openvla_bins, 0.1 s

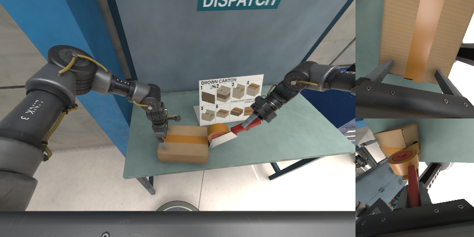R 310 37 591, -63 72 29, 75 45 49, 22. L -66 99 714, 12 62 77, -6 78 -62, 110. Base. Head 0 52. Camera 1587, 0 -62 -78

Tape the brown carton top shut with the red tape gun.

123 125 125 127 135 123 0 128 128 128 128 128 128 255 128 128 128 128 128
